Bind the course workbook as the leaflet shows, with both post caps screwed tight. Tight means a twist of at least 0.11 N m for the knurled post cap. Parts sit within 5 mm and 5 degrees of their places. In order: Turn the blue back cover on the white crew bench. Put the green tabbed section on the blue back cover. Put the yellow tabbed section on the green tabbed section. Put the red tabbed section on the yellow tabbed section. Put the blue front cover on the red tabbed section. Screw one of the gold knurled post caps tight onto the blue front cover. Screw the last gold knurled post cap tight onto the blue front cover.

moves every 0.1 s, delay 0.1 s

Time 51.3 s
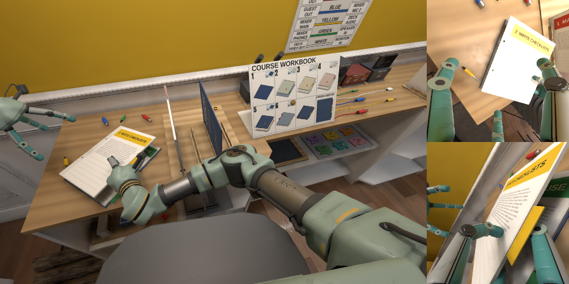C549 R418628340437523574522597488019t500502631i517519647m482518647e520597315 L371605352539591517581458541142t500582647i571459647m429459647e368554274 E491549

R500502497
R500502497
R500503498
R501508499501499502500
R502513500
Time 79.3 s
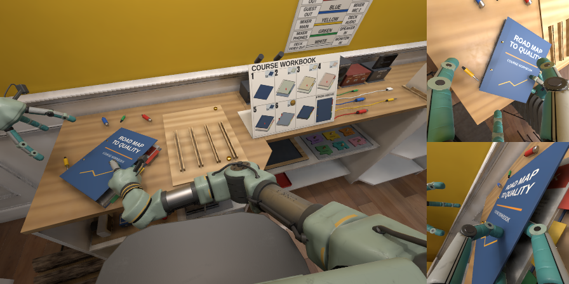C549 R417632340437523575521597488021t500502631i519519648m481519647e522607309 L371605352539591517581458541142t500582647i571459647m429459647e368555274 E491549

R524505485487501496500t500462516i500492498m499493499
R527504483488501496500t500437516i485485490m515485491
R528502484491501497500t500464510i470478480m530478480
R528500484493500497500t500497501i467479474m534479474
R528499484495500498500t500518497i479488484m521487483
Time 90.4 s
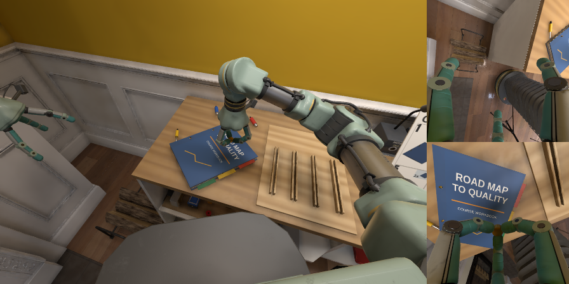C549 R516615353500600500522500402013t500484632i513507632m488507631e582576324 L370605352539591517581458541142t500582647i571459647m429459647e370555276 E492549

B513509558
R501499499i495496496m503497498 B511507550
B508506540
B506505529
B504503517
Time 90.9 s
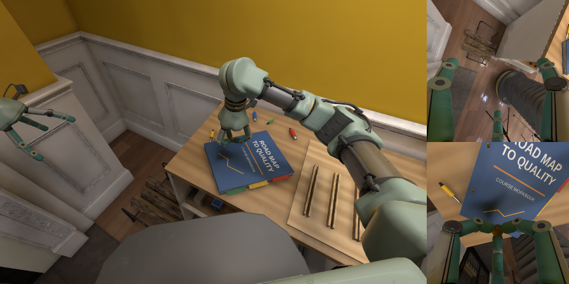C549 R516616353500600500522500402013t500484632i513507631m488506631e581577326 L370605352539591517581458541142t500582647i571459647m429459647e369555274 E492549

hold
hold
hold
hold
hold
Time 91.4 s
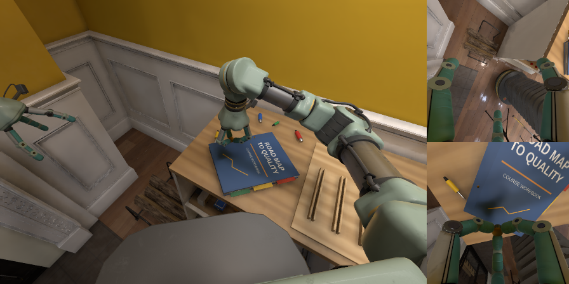C549 R516616353500600500522500402013t500484632i513507631m488506631e579577327 L370605352538591517581458541142t500582647i571459647m429459647e367555274 E491549

R500504518500481500500
R502512536500464500500
R505527546500453500500e470535495
R508539545500453500500e471537492
R510542536501461500500e476532492
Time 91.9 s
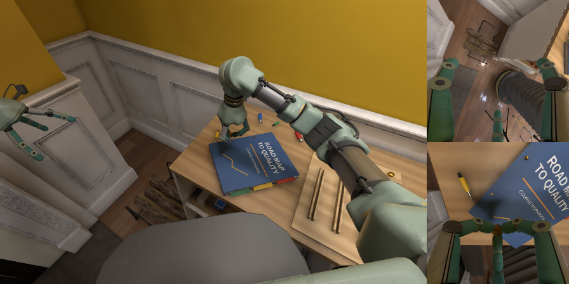C549 R516620364500600499554500416013t500484632i513507631m488506631e574582327 L370605352539591517581458541142t500582647i571459647m429459647e368555274 E491549

R509537526501470500500e482524493
R506524515501481500500
R504513508
hold
R501501500501498500500
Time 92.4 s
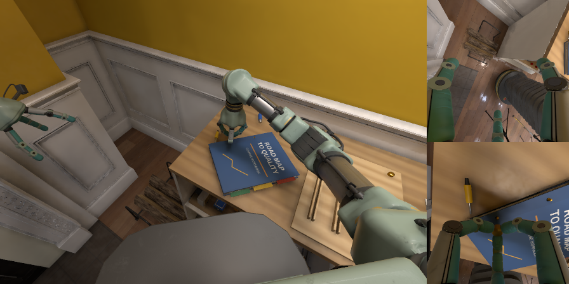C549 R519632373500600499579499439013t500484632i513507631m488506631e568591325 L370605352539591517581458541142t500582647i571459647m429459647e368555273 E491549

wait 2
R501498499
hold
R501502500
R501510500
R500514500
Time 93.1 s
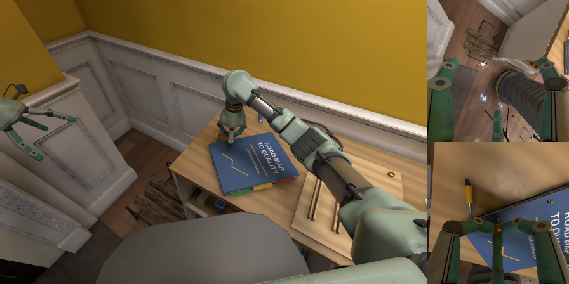C549 R519633373500600500580500440013t500484632i513507631m488506631e567591324 L370605352539591517581458541142t500582647i571459647m429459647e368555274 E491549

R500511500
hold
R501501499
hold
hold
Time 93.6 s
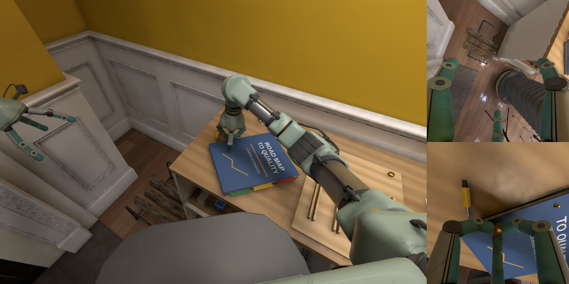C549 R519637373500600500580500440013t500484632i513507631m488506631e566594323 L370605352539591517581458541142t500582647i571459647m429459647e368555273 E491549

hold
R502503499
R502507499
R502509499
R501508499
R501505499i496496497m504499498
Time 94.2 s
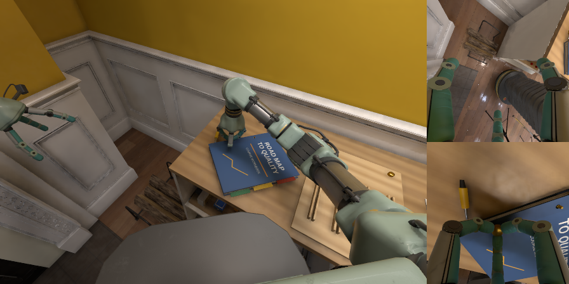C549 R519639373500600500580499439013t500484632i513507631m488506631e566595322 L370605352539591517581458541142t500582647i571459647m429459647e368555274 E491549

hold
hold
hold
R501500498i496497498m502499500
R501499498
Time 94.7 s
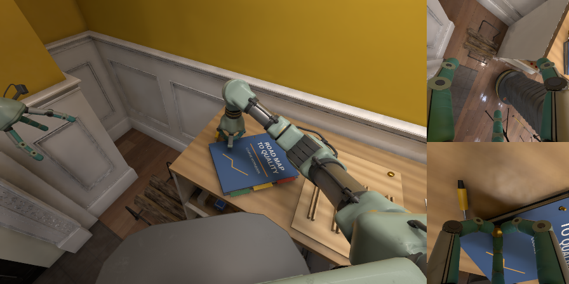C549 R519640374500600500580500439013t500485632i513507631m488507630e565596322 L370605352539591517581458541142t500582647i571459647m429459647e368555274 E491549

R500500498
R500502498
hold
R502502498
hold
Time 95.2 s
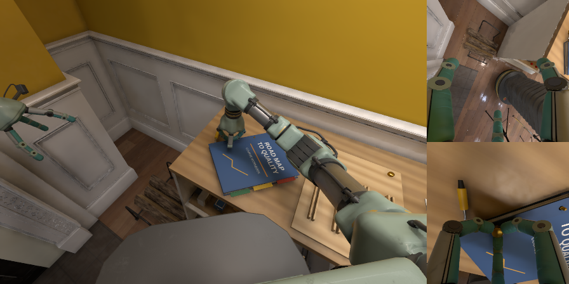C549 R519640374500600500580500439013t500485631i513507631m488507630e565596322 L370605352539591517581458541142t500582647i571459647m429459647e368555274 E491549

R502501499
R501501500
hold
R500501499
R499501498
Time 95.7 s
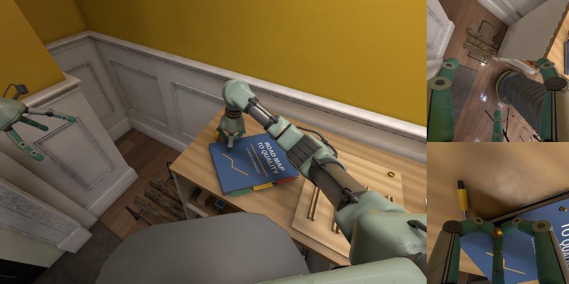C549 R519640374500600500580500440013t500485631i513507631m488507630e565596322 L370605352539591517581458541142t500582647i571459647m429459647e368555274 E491549

R500503498
R500504498
R501504498
hold
hold
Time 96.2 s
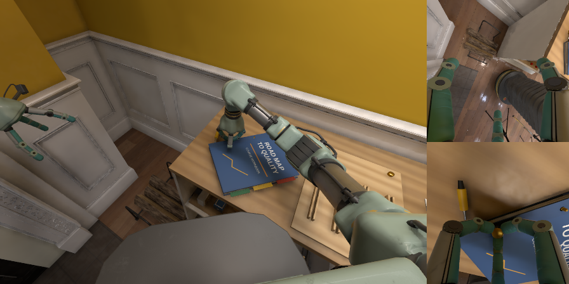C549 R519641374500600500580500440013t500485631i513507630m488507630e565596322 L370605352539591517581458541142t500582647i571459647m429459647e368555274 E491549

R501501497
R501500496
R502500495
R502502495
R503502497
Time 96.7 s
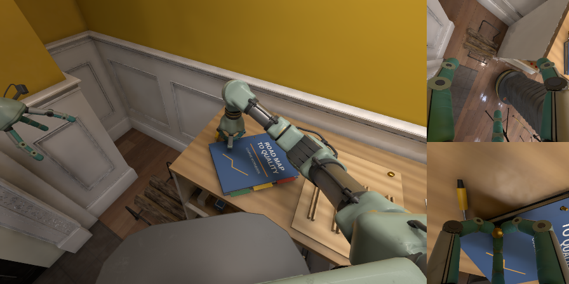C549 R519641373500600500580500440013t500485631i513507631m488507630e566596322 L370605352539591517581458541142t500582647i571459647m429459647e368555274 E491549

R503500500i495498498m503497498
R502500501
R501500502
R499500501
R498500500
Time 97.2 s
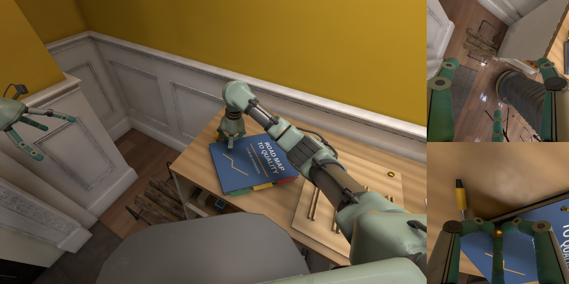C549 R519641374500600500580500440013t500485631i512507631m487507631e566597322 L370605352539591517581458541142t500582647i571459647m429459647e368555274 E491549

R498500498
R499500496
R500501497
R501501498
hold
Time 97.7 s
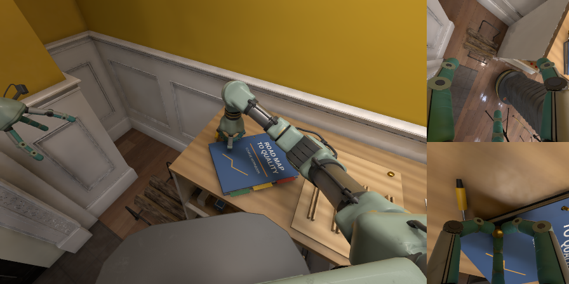C549 R519641373500600500580500440013t500486631i512508631m488507631e565597322 L370605352539591517581458541142t500582647i571459647m429459647e368555274 E491549

hold
hold
R501501498
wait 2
R501501499500508500500t500505497i494495496m506494495
R501500499500518500500t500506496i492495495m508494494
R501500499500538500500
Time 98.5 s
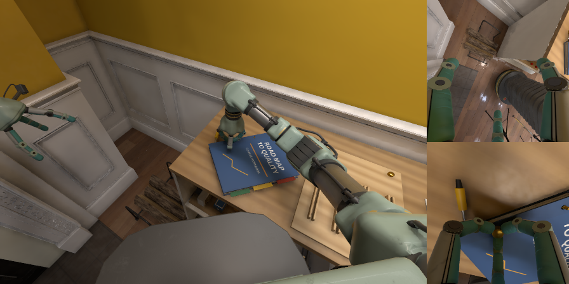C549 R519641373500600500577500437012t500486631i512507631m488507631e566597322 L370605352539591517581458541142t500582647i571459647m429459647e368555274 E491549

R501500499500556500500e499497502
R501500499500569500500
R501500499500575500500
R501500499500577500500
R502500499500577500500
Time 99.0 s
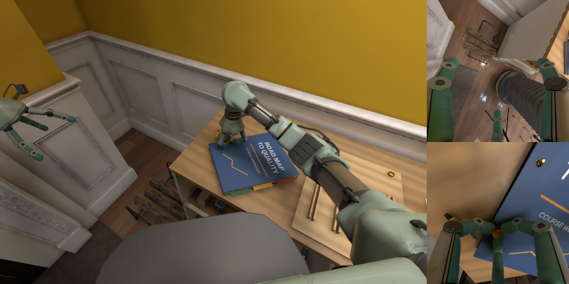C549 R519641373500600500499500400012t500486631i512507630m489507630e567594323 L370605352539591517581458541142t500582647i571459647m429459647e368555274 E491549

R502500499500578500500e501494502
R502500499500578500500
R502500499500578500500
R502500499500578500500
R502500499500578500500
